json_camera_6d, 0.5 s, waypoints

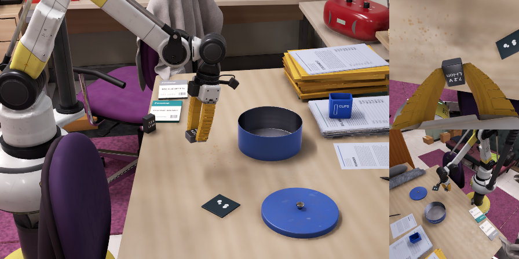R 6 16 1781, -17 90 40, 41 43 -80, 36. Camera 1007, -3 -87 -49
{"arm": {"position": [0.006, 0.016, 1.781], "rotation": [0.895, -0.034, 0.444, 0.413, 0.435, -0.800], "gripper": 0.036}}

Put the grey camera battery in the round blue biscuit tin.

{"arm": {"position": [0.176, -0.032, 1.856], "rotation": [0.910, -0.027, 0.414, 0.383, 0.441, -0.812], "gripper": 0.003}}
